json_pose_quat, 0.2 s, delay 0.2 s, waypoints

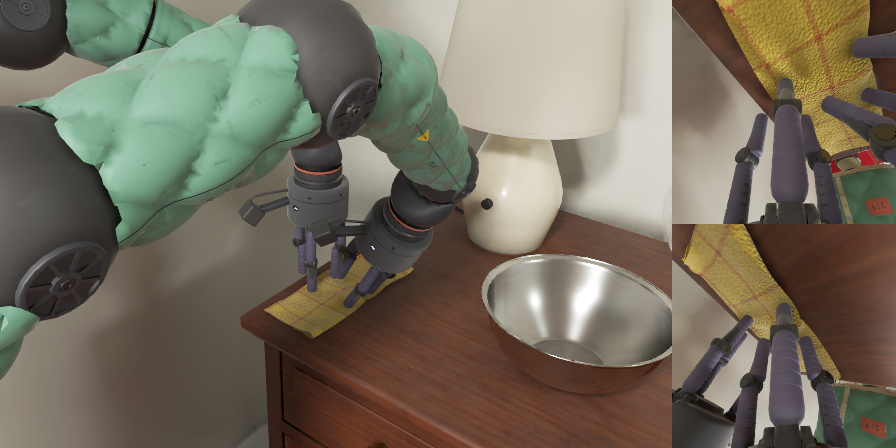R 666 -72 916, 3 50 -87, -4 -87 -50, 41. L 667 -1 908, 0 2 -100, -5 -100 -2, 41. Camera 58 -523 1413, 69 55 -47, 63 -78 1
{"right": {"position": [0.666, -0.072, 0.916], "rotation": [0.258, -0.966, 0.024, -0.010], "gripper": 0.041}, "left": {"position": [0.667, -0.001, 0.908], "rotation": [0.008, -1.000, 0.027, 0.000], "gripper": 0.041}}

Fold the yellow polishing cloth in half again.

{"right": {"position": [0.665, -0.074, 0.908], "rotation": [0.261, -0.965, 0.025, -0.006], "gripper": 0.013}, "left": {"position": [0.666, -0.006, 0.901], "rotation": [0.008, -0.999, 0.032, 0.003], "gripper": 0.018}}
